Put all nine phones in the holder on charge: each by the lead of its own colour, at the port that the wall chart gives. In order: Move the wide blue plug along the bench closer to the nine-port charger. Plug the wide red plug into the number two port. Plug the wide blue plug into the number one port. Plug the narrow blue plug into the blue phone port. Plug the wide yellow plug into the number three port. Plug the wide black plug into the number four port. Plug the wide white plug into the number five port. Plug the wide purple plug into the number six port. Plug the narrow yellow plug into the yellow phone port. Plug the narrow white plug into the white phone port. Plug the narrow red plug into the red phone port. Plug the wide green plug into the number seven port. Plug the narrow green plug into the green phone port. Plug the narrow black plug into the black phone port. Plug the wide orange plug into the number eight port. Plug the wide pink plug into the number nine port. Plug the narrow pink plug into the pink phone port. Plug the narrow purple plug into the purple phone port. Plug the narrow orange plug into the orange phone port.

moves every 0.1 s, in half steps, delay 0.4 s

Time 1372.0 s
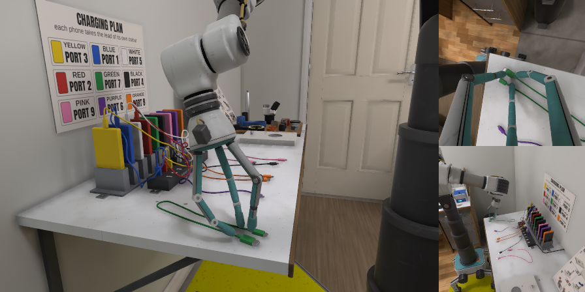C514 R509562360529594481423534554019t500481699i513507700m488507700e520444446

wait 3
R503508500
R503514500500502500500
R503520500e499508484
R502518501
R502514501
hold
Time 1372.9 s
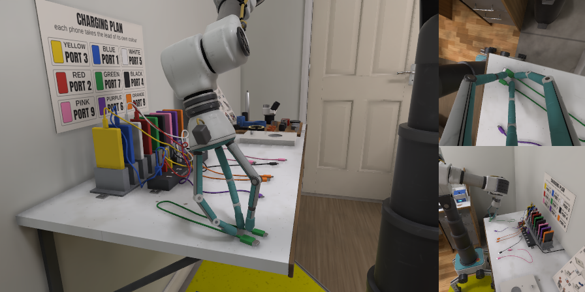C514 R509563359529594481423534554017t500482699i512507700m489506699e520445445

R503502500
hold
hold
Ri496498499m502499500
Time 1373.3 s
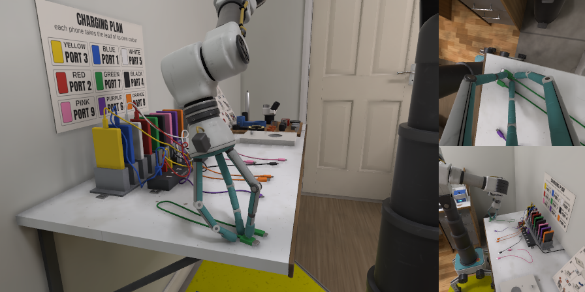C514 R509565359528594481423534554016t500482699i511507700m489506699e520446444

Ri495497499
Ri497498500
Ri500500501
Ri502501500
hold
Ri501501500
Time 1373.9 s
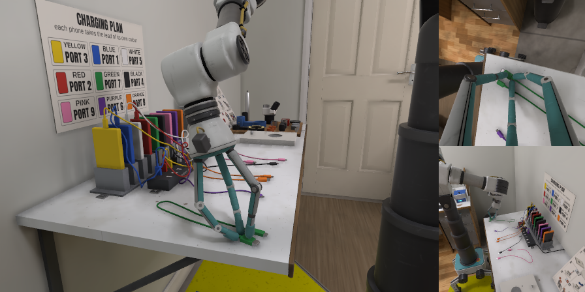C514 R509565359528594481423534554013t500482699i509505699m491505699e520446444

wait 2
R504502501
R508502499
R515502494499494502500
R520500487499490502500
R525500484500486500500
R525500484500484500500
R526502485500484500500
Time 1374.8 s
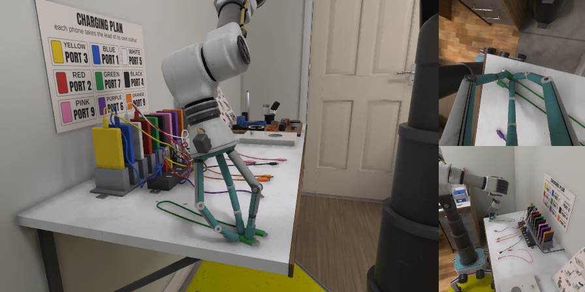C514 R510565359528594481422534553013t500482699i509506700m491505699e520446444

R526502485500484500500
R528502486500486500500
R526500485500486500500
R527502488500488500500
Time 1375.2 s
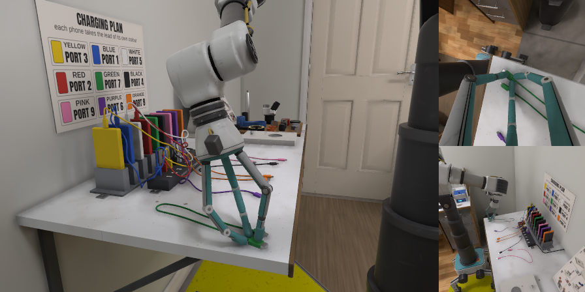C514 R513565356530594484418534546014t500482699i509506700m491505699e519446441

R527500488500488500500
R528502489500488500500
R528500486500488500500e496500479
R528502489500488500500e496500479
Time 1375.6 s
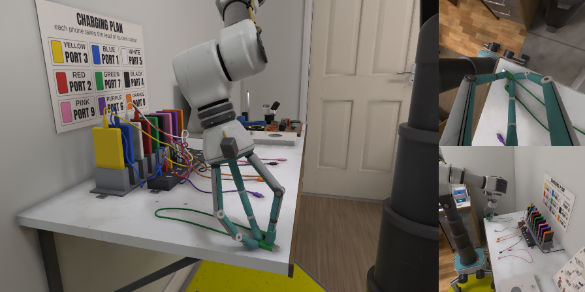C514 R517565354531594486415534540014t500482699i509506700m491505699e519447438

R528500489500488500500e496500479
R529502492500488500500e498502483
R527500490500490500500e498502483
R522502494e498502486
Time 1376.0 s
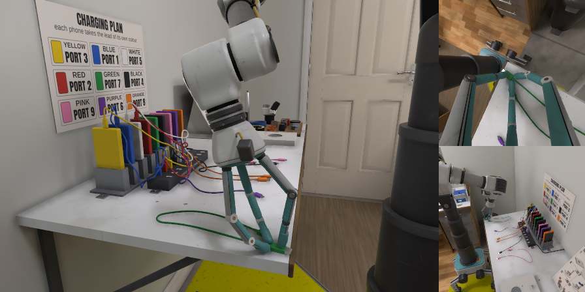C514 R522565351532594489412534533014t500482699i509506700m491505699e518447436

R512502497500496500500
R504502501
hold
hold
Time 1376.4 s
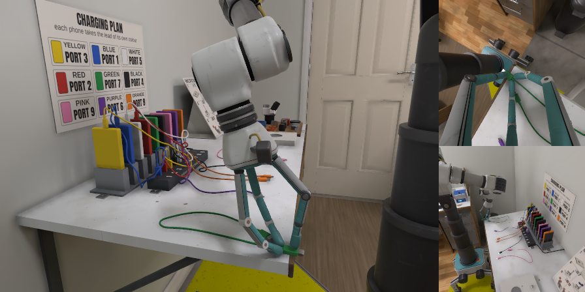C514 R526565350533594491410534528014t500482699i509506700m491505699e518447434

hold
R500500503500500503500
R498500503501500508500
R498500503504500518500
R503502502506500525500
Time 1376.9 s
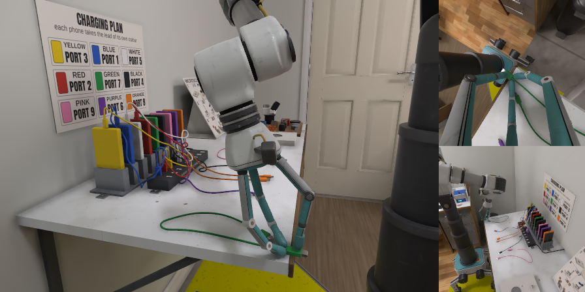C514 R526565350533594491410534527014t500482699i509506700m491505699e518447433

R506500499506500522500
hold
Rt500501500
R502504501t500502500
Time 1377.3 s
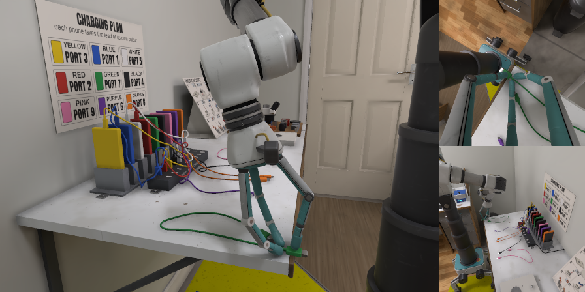C514 R525565350525596493408526528014t500482699i509506700m491505699e517446433

hold
hold
hold
Rt500501501
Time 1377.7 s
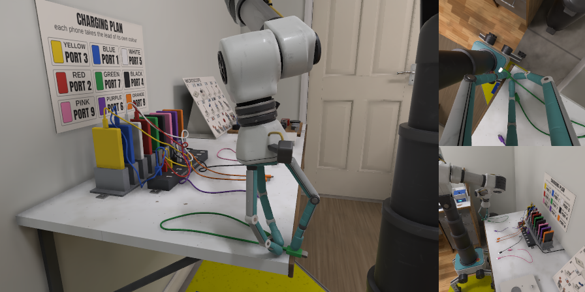C514 R525565350520598494406521528013t500482699i509506700m491505699e517446433

Ri506503500m494503500
Rt500500501
Rt500499500
Rt500499499
Rt500499499
Rt500500499
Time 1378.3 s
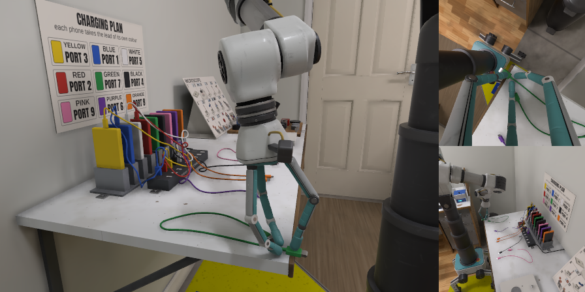C514 R525565350520598494406521528021t500483700i515508700m485508699e517446433

hold
Rt500501500
Rt500502501
Rt500503502
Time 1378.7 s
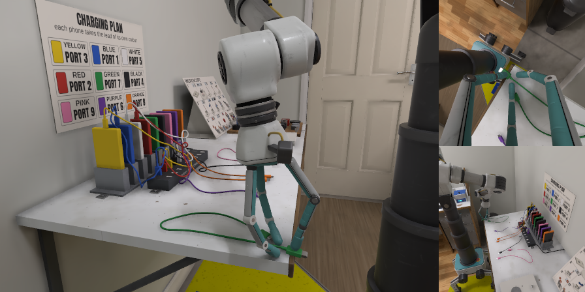C514 R525565350520598494406521528023t500482699i515509700m485509699e517446433

hold
Rt500503501
Rt500503500
R500506503t500503498
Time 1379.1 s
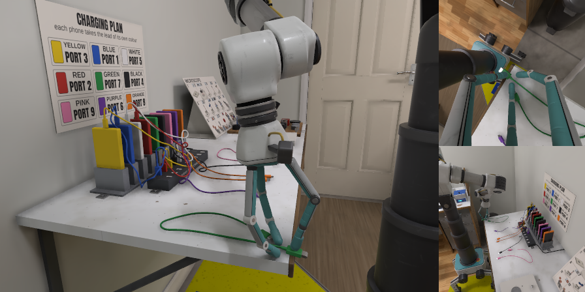C514 R526565350520598494406521528022t500482700i515509700m485509699e517446433

Rt500501498
Rt500498498
Rt500498498
R504504501t500498499
